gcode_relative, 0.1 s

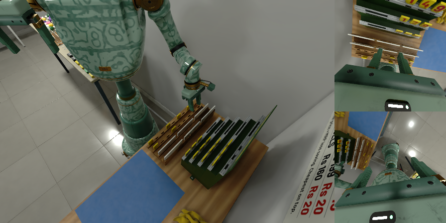R 342 -64 714, 0 0 -100, 0 -100 0, 110. L 264 440 348, 17 18 -97, 74 -67 0, 43. Base. Camera 728 337 959, -57 -4 -82, -3 100 -3

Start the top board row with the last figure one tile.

T2 G91 G1 X-19.2 Y-1.3 Z-14.2
